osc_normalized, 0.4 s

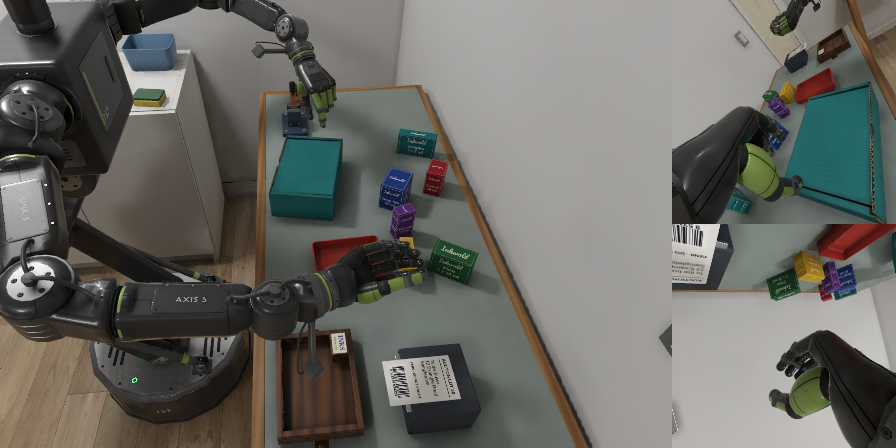R 646 -485 242, 95 -9 29, 25 76 -60, 26, tips 15 26 124, 21 67 126, 4 67 125, -12 68 122, -28 70 110. L 535 86 153, 10 -24 -97, -38 89 -26, 35, tips 15 -13 124, 15 -81 125, 6 -43 74, -10 -41 66, -21 -39 59. Base. Camera 475 -893 789, 8 69 -72, 99 -11 1

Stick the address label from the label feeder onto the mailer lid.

[-0.251, -0.197, -0.301, -0.644, 0.201, 0.245, 0.46, 0.000, 0.000, 0.000, 0.000, 0.000, 0.000, 0.000, 0.000, 0.000, 0.000, 0.000, 0.000, 0.000, 0.000, 0.000, 0.000, 0.000, 0.000, 0.000, 0.000, 0.000, 0.27, 0.000, 0.000, 0.000, 0.000, 0.000, 0.000, 0.000, 0.000, 0.000, 0.000, 0.000, 0.000, 0.000, 0.000, 0.000, 0.000, 0.000, 0.000]
